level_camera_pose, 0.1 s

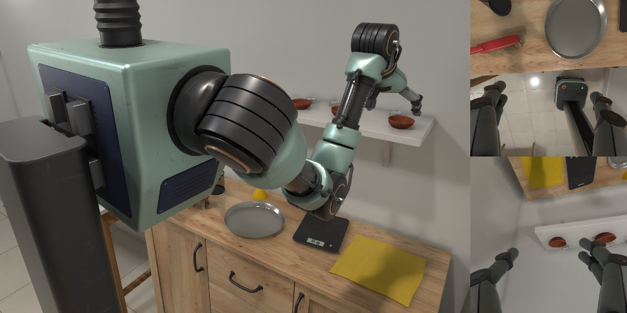R 386 259 825, 48 73 49, -72 0 70, 95, tips 0 -57 145, 12 55 146, -12 55 146. L -126 561 1091, 0 100 0, 73 0 -69, 126, tips 0 75 145, 12 -74 147, -12 -74 147. Base. Camera 834, -1 43 91, 100 2 0
R596565456548573549428500570095t500500500i500500500m500500500 L469640523500600500573500431126t500500500i500500500m500500500 B500500500

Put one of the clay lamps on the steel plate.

R597565456548573549428500570095 L469640523500600500573500432126 B500501501
